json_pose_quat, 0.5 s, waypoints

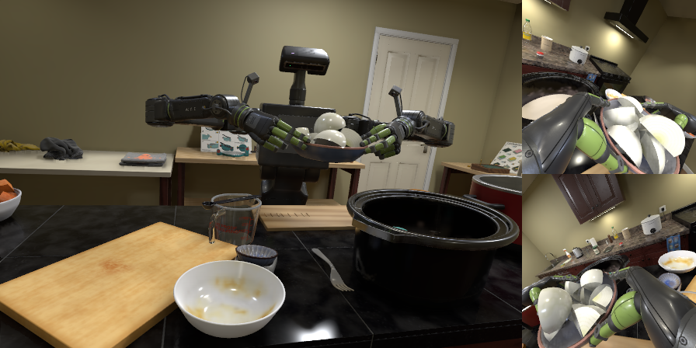R 509 -78 238, -4 89 -45, 100 7 6, 96, tips 15 -14 122, 24 107 124, 6 105 126, -10 40 66, -21 39 59. L 507 81 239, -2 -90 -44, -100 5 -6, 96, tips 13 15 121, 24 -103 125, 6 -107 125, -9 -40 66, -21 -39 60. Base. Camera 1296 -236 325, -97 9 -22, 7 99 8
{"right": {"position": [0.509, -0.078, 0.238], "rotation": [0.368, -0.569, -0.633, -0.375], "gripper": 0.096, "thumb": [0.015, -0.014, 0.122], "index": [0.024, 0.107, 0.124], "middle": [0.006, 0.105, 0.126], "ring": [-0.010, 0.040, 0.066], "little": [-0.021, 0.039, 0.059]}, "left": {"position": [0.507, 0.081, 0.239], "rotation": [0.365, 0.575, -0.624, 0.383], "gripper": 0.096, "thumb": [0.013, 0.015, 0.121], "index": [0.024, -0.103, 0.125], "middle": [0.006, -0.107, 0.125], "ring": [-0.009, -0.040, 0.066], "little": [-0.021, -0.039, 0.060]}, "base": [0.000, 0.000, 0.000]}

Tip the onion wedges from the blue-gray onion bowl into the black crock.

{"right": {"position": [0.508, -0.073, 0.241], "rotation": [0.369, -0.568, -0.632, -0.377], "gripper": 0.092, "thumb": [0.027, 0.015, 0.127], "index": [0.022, 0.102, 0.126], "middle": [0.010, 0.094, 0.127], "ring": [-0.010, 0.040, 0.065]}, "left": {"position": [0.504, 0.069, 0.242], "rotation": [0.370, 0.565, -0.630, 0.382], "gripper": 0.092, "thumb": [0.019, 0.007, 0.123], "index": [0.024, -0.110, 0.122], "middle": [0.010, -0.079, 0.126]}, "base": [0.000, 0.005, 0.012]}
